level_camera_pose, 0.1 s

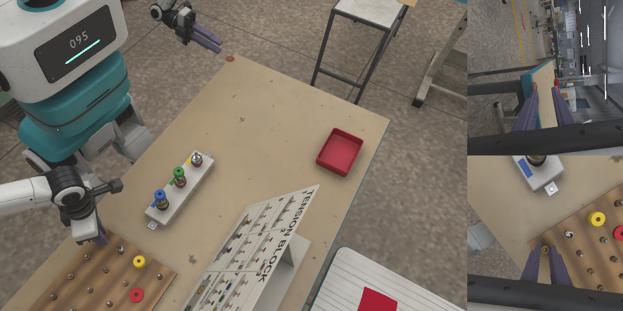R -302 891 355, 0 100 0, 31 0 -95, 18. L -27 886 1081, 84 17 -52, 15 -99 -8, 29. Base. Camera 915, 3 83 56, 100 -3 0
R425723339500600500531500405018 L493722520584517448515401492029 B500500500

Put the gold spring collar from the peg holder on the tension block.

R425723339500600500531500405014 L493725520585511449510401494023
